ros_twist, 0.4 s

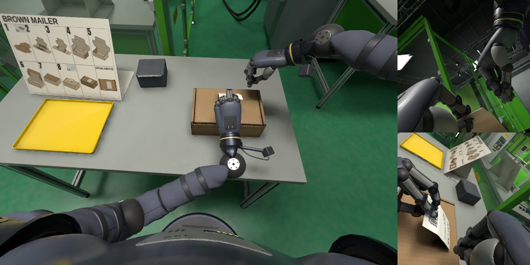R 586 -146 965, 6 16 -99, 36 92 17, 0, tips 13 50 121, 21 49 125, 3 49 124, -12 51 122, -28 53 110. L 525 -75 954, 94 2 -34, -33 -13 -93, 0, tips 15 -41 124, 24 -51 126, 6 -53 124, -10 -43 56, -22 -42 51. Camera 119 4 1388, 52 3 -85, 6 -100 0

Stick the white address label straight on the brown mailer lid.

right_twist: {linear: {x: 0.000, y: 0.000, z: 0.000}, angular: {x: 0.00, y: 0.00, z: 0.00}}
right_gripper: {position: 0.000}
right_thumb: {thumb_x: 0.000, thumb_y: 0.000, thumb_z: 0.000}
right_index: {index_x: 0.000, index_y: 0.000, index_z: 0.000}
right_middle: {middle_x: 0.000, middle_y: 0.000, middle_z: 0.000}
right_ring: {ring_x: 0.000, ring_y: 0.000, ring_z: 0.000}
right_little: {little_x: 0.000, little_y: 0.000, little_z: 0.000}
left_twist: {linear: {x: 0.010, y: 0.006, z: -0.005}, angular: {x: -0.02, y: 0.02, z: 0.00}}
left_gripper: {position: 0.000}
left_thumb: {thumb_x: 0.000, thumb_y: 0.000, thumb_z: 0.000}
left_index: {index_x: 0.000, index_y: 0.000, index_z: 0.000}
left_middle: {middle_x: 0.000, middle_y: 0.000, middle_z: 0.000}
left_ring: {ring_x: 0.000, ring_y: 0.000, ring_z: 0.000}
left_little: {little_x: 0.000, little_y: 0.000, little_z: 0.000}
